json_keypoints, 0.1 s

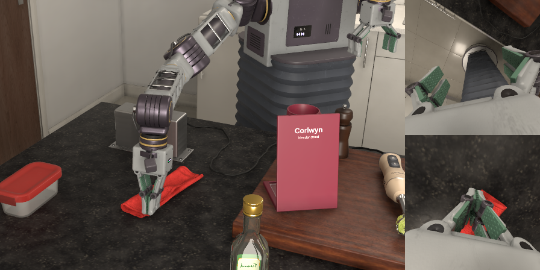R 628 -754 26, 10 -9 -99, -64 -77 0, 1. L 430 -7 270, 0 0 -100, 0 -100 0, 112. Camera 1790 -1124 761, -84 36 -41, 39 92 2
{"right": {"points": [615.5, -743.7, 144.5, 634.5, -745.7, 25.5, 620.9, -762.2, 25.5]}, "left": {"points": [430.4, -6.8, 390.1, 430.2, -72.5, 269.9, 430.1, 59.5, 270.2]}}

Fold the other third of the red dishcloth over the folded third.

{"right": {"points": [615.3, -743.8, 144.7, 634.0, -746.2, 25.7, 620.9, -762.0, 25.7]}, "left": {"points": [430.0, -6.6, 390.1, 429.9, -72.5, 270.0, 429.9, 59.5, 270.2]}}
